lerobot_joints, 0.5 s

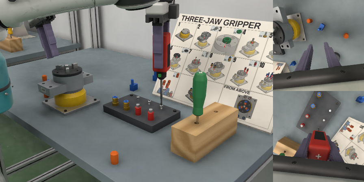R joints 98 29 -90 79 97 -96 102, 531 -157 169, 0 0 -100, 78 62 0, 42. L joints 79 88 -76 131 103 -76 56, 336 277 128, 9 -33 -94, -24 91 -34, 36. Torso joints 381. Base. Camera 53 -853 414, 46 81 -37, 86 -50 -3
{"right_j1.pos": 98.4, "right_j2.pos": 29.1, "right_j3.pos": -89.9, "right_j4.pos": 79.5, "right_j5.pos": 96.6, "right_j6.pos": -95.7, "right_j7.pos": 102.1, "right_grip.pos": 33, "left_j1.pos": 79.4, "left_j2.pos": 88.4, "left_j3.pos": -75.9, "left_j4.pos": 130.8, "left_j5.pos": 103.2, "left_j6.pos": -75.9, "left_j7.pos": 55.9, "left_grip.pos": 28, "t1.pos": 381.4, "forward.pos": 0.0, "left.pos": 0.0, "turn_left.pos": 0.0}

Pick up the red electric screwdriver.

{"right_j1.pos": 98.6, "right_j2.pos": 28.9, "right_j3.pos": -89.7, "right_j4.pos": 79.2, "right_j5.pos": 96.7, "right_j6.pos": -95.9, "right_j7.pos": 102.1, "right_grip.pos": 25, "left_j1.pos": 79.4, "left_j2.pos": 88.4, "left_j3.pos": -76.0, "left_j4.pos": 130.9, "left_j5.pos": 103.2, "left_j6.pos": -75.9, "left_j7.pos": 55.9, "left_grip.pos": 28, "t1.pos": 381.5, "forward.pos": -0.1, "left.pos": 0.0, "turn_left.pos": 0.0}
